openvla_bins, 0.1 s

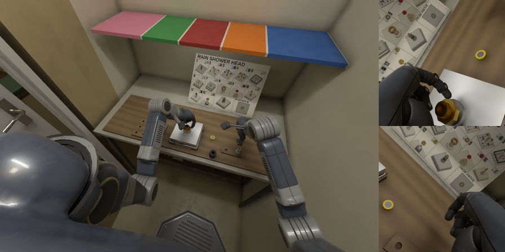R 216 43 654, 1 61 79, 14 -79 60, 32, tips 16 14 108, 16 79 109, 6 44 74, -10 40 66, -21 39 60. L -13 6 756, 0 61 80, -79 49 -37, 20, tips 2 -21 124, 28 -69 126, 7 -44 69, -10 -41 63, -22 -41 56. Camera 689, 0 -61 -80

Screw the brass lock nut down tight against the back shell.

128 128 128 128 128 128 85 128 128 128 128 128 128 128 128 128 128 128 128 128 128 128 128 128 128 128 128 128 67 129 127 128 127 130 128 128 128 128 128 128 128 128 128 128
